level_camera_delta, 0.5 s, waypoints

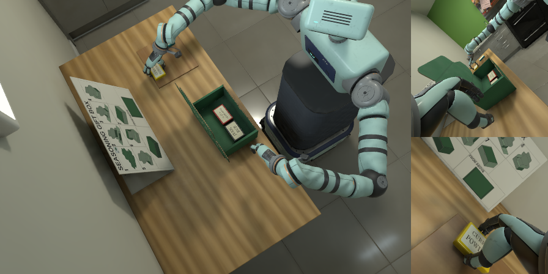R -323 1287 759, 0 100 0, -86 0 -52, 47, tips 13 9 105, 18 68 105, 3 69 105. L 95 1175 338, -15 98 14, 68 21 -70, 36, tips 13 -15 104, 18 -63 105, 3 -64 105. Base. Camera 2190, -8 94 33, 100 9 0

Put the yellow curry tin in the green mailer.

R521419489500500500485t501522497i500486498m500491499 L500500500500500500501t500500499i500500500m500500500 B500500500
